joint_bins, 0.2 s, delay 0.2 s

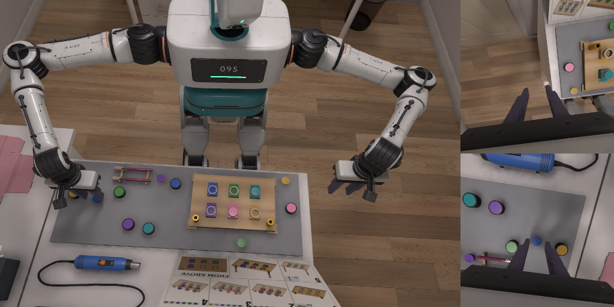R joints 101 78 -110 104 91 -81 29, 407 -429 51, 0 1 -100, -7 -100 -1, 41. L joints 86 70 -77 110 92 -99 36, 415 350 131, 0 0 -100, -6 -100 0, 45. Torso joints 302. Base. Camera 706 -35 989, -43 5 -90, 2 100 5

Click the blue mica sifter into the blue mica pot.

128 128 128 128 128 129 128 81 128 128 128 128 128 128 128 88 128 128 128 128
